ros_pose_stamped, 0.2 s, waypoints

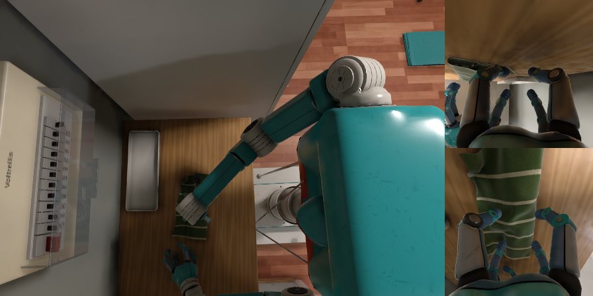R 422 -16 47, 0 0 -100, -64 77 0, 74, tips 0 -45 123, 42 0 124, 0 43 124, -43 0 124. L 499 132 42, 37 -67 -64, 40 74 -54, 46, tips 0 29 123, 29 0 123, 0 -30 123, -30 0 123. Base. Camera 337 -31 1111, -1 -18 -98, -100 5 0
right_pose: {position: {x: 0.4224, y: -0.0157, z: 0.0475}, orientation: {x: 0.342, y: -0.940, z: 0.000, w: 0.001}}
right_gripper: {position: 0.0741}
right_thumb: {thumb_x: 0.0000, thumb_y: -0.0449, thumb_z: 0.1234}
right_index: {index_x: 0.0425, index_y: 0.0000, index_z: 0.1237}
right_middle: {middle_x: 0.0000, middle_y: 0.0426, middle_z: 0.1237}
right_ring: {ring_x: -0.0426, ring_y: 0.0000, ring_z: 0.1238}
left_pose: {position: {x: 0.4994, y: 0.1321, z: 0.0416}, orientation: {x: 0.126, y: 0.897, z: -0.339, w: 0.253}}
left_gripper: {position: 0.0455}
left_thumb: {thumb_x: 0.0000, thumb_y: 0.0294, thumb_z: 0.1230}
left_index: {index_x: 0.0294, index_y: 0.0000, index_z: 0.1231}
left_middle: {middle_x: 0.0000, middle_y: -0.0296, middle_z: 0.1230}
left_ring: {ring_x: -0.0299, ring_y: 0.0000, ring_z: 0.1229}
base: {forward: 0.0000, left: 0.0000, turn_left: 0.000}

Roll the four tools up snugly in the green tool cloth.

right_pose: {position: {x: 0.4220, y: -0.0166, z: 0.0397}, orientation: {x: 0.340, y: -0.941, z: 0.000, w: 0.001}}
right_gripper: {position: 0.1015}
right_thumb: {thumb_x: 0.0000, thumb_y: -0.0575, thumb_z: 0.1232}
right_index: {index_x: 0.0573, index_y: 0.0000, index_z: 0.1235}
right_middle: {middle_x: 0.0000, middle_y: 0.0575, middle_z: 0.1234}
right_ring: {ring_x: -0.0575, ring_y: 0.0000, ring_z: 0.1236}
left_pose: {position: {x: 0.4995, y: 0.1321, z: 0.0418}, orientation: {x: 0.126, y: 0.897, z: -0.339, w: 0.253}}
left_thumb: {thumb_x: 0.0000, thumb_y: 0.0294, thumb_z: 0.1229}
left_index: {index_x: 0.0286, index_y: 0.0000, index_z: 0.1230}
left_middle: {middle_x: 0.0000, middle_y: -0.0297, middle_z: 0.1229}
left_ring: {ring_x: -0.0300, ring_y: 0.0000, ring_z: 0.1228}
base: {forward: 0.0001, left: 0.0000, turn_left: 0.000}
